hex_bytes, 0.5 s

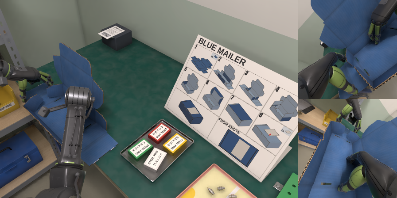R -263 690 617, 1 100 1, -45 -1 89, 83, tips 15 -4 124, 23 98 127, 6 90 124, -10 41 61, -22 40 54. L -437 660 738, 6 100 5, -77 8 -63, 96, tips 15 10 124, 24 -103 125, 6 -103 125, -10 -41 66, -21 -39 60. Base. Camera 1506, 0 69 73, 100 0 0

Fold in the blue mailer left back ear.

8008008008008008002BF8008008008008008008008008008008008008008008009E575F8177FB84EBEC000800800800800800800800800800800800800800800800800800800
